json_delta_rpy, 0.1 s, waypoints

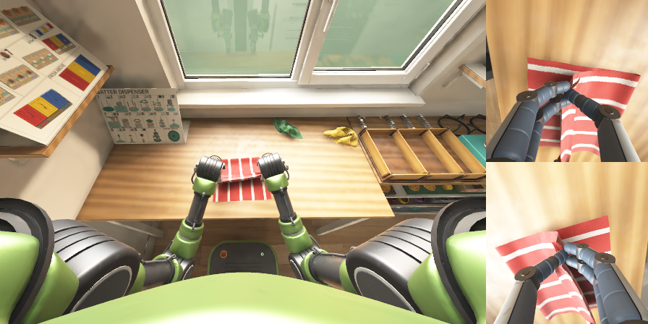R 453 -106 851, 0 -1 -100, -99 15 -1, 0, tips 0 -6 145, 12 4 146, -12 5 147. L 439 116 852, 0 0 -100, 100 9 0, 0, tips 0 5 142, 12 -4 144, -12 2 144. Base. Head 0 58. Camera 101 0 1549, 53 0 -85, 0 -100 0

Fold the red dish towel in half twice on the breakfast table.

{"right": {"position": {"x": -4.4, "y": 0.0, "z": -3.1}, "rotation": {"roll": 0.0, "pitch": -0.4, "yaw": 0.0}, "thumb": {"thumb_x": 0.0, "thumb_y": 29.0, "thumb_z": -18.7}, "index": {"index_x": 0.0, "index_y": -22.6, "index_z": -12.9}, "middle": {"middle_x": 0.0, "middle_y": -23.6, "middle_z": -13.0}}, "left": {"position": {"x": -2.9, "y": -0.5, "z": -2.6}, "rotation": {"roll": -0.1, "pitch": -0.3, "yaw": 0.1}, "thumb": {"thumb_x": 0.0, "thumb_y": -22.5, "thumb_z": -14.7}, "index": {"index_x": 0.0, "index_y": 17.9, "index_z": -9.2}, "middle": {"middle_x": 0.0, "middle_y": 16.4, "middle_z": -10.1}}, "base": {"forward": 0.0, "left": -0.2, "turn_left": 0.0}, "head": {"pan": 0.2, "tilt": 0.0}}
